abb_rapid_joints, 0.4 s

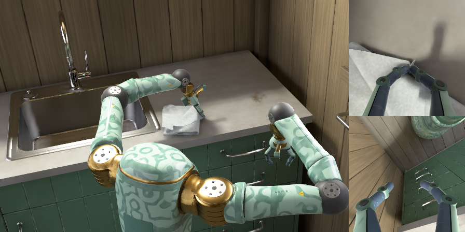R joints 108 72 -70 125 106 -108 -49, 323 -234 993, 10 3 -99, -26 96 0, 36, tips 0 -24 97, 0 23 97. L joints 116 36 -110 71 -72 63 -93, 564 152 930, 32 -23 -92, -58 -82 0, 0, tips 0 9 96, 0 -1 96. Torso joints 272. Camera -764 -604 1856, 71 47 -52, 51 -86 -7
T_ROB_R: MoveAbsJ [107.7,72.0,-69.6,125.2,106.5,-107.6,-48.9], vmax, fine, tool0;
T_ROB_R: g_MoveTo 35.9;
T_ROB_R: Set_thumb [0.0,-23.7,96.7];
T_ROB_R: Set_index [0.0,23.1,96.6];
T_ROB_L: MoveAbsJ [115.7,35.6,-109.7,71.4,-72.4,63.2,-92.7], vmax, fine, tool0;
T_ROB_L: g_MoveTo 0.0;
T_ROB_L: Set_thumb [0.0,9.3,96.0];
T_ROB_L: Set_index [0.0,-1.1,96.5];
Set_torso [271.5];

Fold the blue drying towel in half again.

T_ROB_R: MoveAbsJ [107.7,72.1,-69.5,125.2,106.5,-107.6,-48.9], vmax, fine, tool0;
T_ROB_R: g_MoveTo 36.2;
T_ROB_R: Set_thumb [0.0,-23.2,96.1];
T_ROB_R: Set_index [0.0,23.4,96.1];
T_ROB_L: MoveAbsJ [117.2,35.5,-108.6,69.8,-71.4,65.9,-94.0], vmax, fine, tool0;
T_ROB_L: Set_thumb [0.0,3.3,94.0];
T_ROB_L: Set_index [0.0,6.9,92.5];
